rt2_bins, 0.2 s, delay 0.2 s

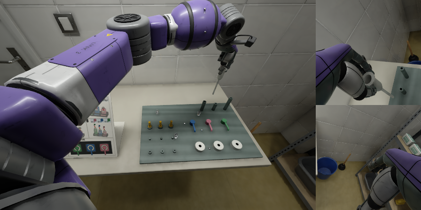R 437 -398 410, 0 0 -100, 100 0 0, 96, tips 15 -12 123, 21 106 124, 4 106 125, -13 107 122. L 701 122 271, 0 0 -100, -99 11 0, 18, tips 15 -30 124, 24 -64 125, 6 -62 125, -10 -41 60. Base. Head 37 46. Camera 133 51 555, 56 42 -72, 60 -80 0

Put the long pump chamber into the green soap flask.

0 128 128 128 128 128 128 0 128 128 128 128 128 128 128 128 128 128 128 128 128 128 128 128 128 128 248 128 128 128 128 128 128 128 128 128 128 128 128 128 128 128 128 128
